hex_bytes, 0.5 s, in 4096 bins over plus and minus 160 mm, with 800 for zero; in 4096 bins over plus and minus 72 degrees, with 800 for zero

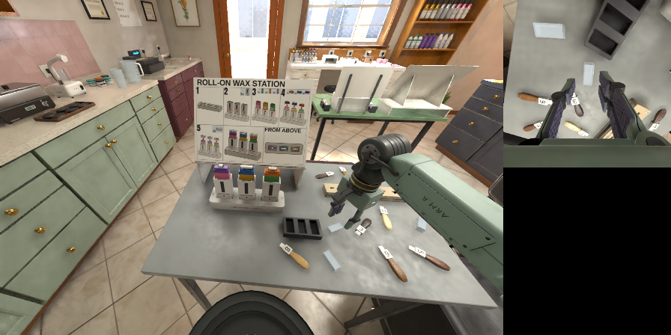R 279 451 295, 0 100 0, -40 0 92, 41. Base. Camera 537, 0 65 76, 100 0 0

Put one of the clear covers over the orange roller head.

7ED80087F800800815A96800800800
